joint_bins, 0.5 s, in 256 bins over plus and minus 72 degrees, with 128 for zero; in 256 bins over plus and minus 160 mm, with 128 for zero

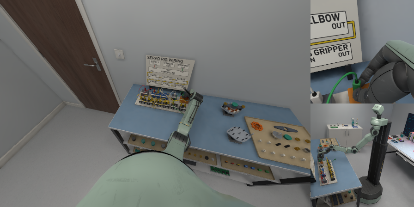R joints 37 35 67 20 -57 25, 758 -374 70, 48 36 -81, 60 -80 0, 0, tips 20 43 148, 21 69 151, 8 54 75, -14 52 67. Torso joints 621. Base. Head -8 50. Camera 106 -10 777, 64 -9 -76, -13 -99 0

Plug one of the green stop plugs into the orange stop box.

132 132 123 143 124 118 1 129 123 130 127 133 129 128 127 132 129 126 132 128 128 128 128 128 128
